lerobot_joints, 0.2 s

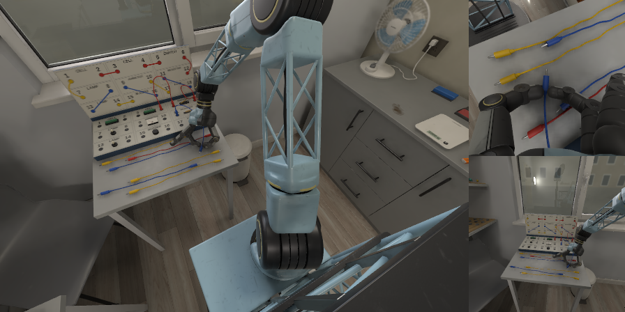R joints 26 35 28 110 5 61 -61, 577 47 15, -36 34 -87, 55 83 9, 5, tips 0 -17 158, 30 119 162, 0 11 159, -30 120 161. Torso joints 330. Base. Camera 7 169 693, 53 -27 -80, -46 -89 0
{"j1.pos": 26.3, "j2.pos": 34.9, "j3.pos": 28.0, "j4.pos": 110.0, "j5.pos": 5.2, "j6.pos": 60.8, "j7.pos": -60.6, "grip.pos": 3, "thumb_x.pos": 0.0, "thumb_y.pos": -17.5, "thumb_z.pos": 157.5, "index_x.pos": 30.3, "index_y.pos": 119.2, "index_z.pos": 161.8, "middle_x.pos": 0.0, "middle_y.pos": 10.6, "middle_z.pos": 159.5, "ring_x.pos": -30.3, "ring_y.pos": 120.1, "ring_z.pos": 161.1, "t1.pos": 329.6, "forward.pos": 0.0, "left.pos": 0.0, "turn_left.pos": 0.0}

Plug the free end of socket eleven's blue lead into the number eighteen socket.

{"j1.pos": 25.8, "j2.pos": 30.5, "j3.pos": 28.4, "j4.pos": 109.9, "j5.pos": 3.2, "j6.pos": 60.8, "j7.pos": -61.0, "grip.pos": 0, "thumb_x.pos": 0.0, "thumb_y.pos": -13.1, "thumb_z.pos": 155.7, "index_x.pos": 30.3, "index_y.pos": 117.2, "index_z.pos": 163.8, "middle_x.pos": 0.0, "middle_y.pos": 4.6, "middle_z.pos": 157.5, "ring_x.pos": -30.3, "ring_y.pos": 117.1, "ring_z.pos": 164.1, "t1.pos": 329.8, "forward.pos": 0.1, "left.pos": 0.0, "turn_left.pos": 0.0}
